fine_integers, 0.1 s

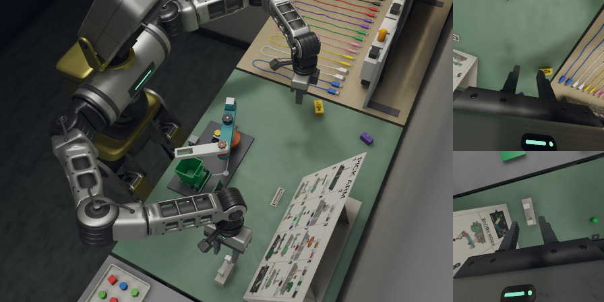R 493 -261 133, 0 -26 -97, -100 -1 0, 42. L 467 276 171, 0 0 -100, -17 98 0, 35. Base. Camera 739 -546 1231, -31 43 -85, 88 48 -7
49348,-26126,13267,20896,-20757,2730,4162,46676,27618,17100,2725,-31286,32,3536,0,0,0

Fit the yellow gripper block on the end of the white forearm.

49338,-26131,13275,20892,-20753,2730,4162,48756,32186,15451,5386,-30963,-3,3535,-2,2,0
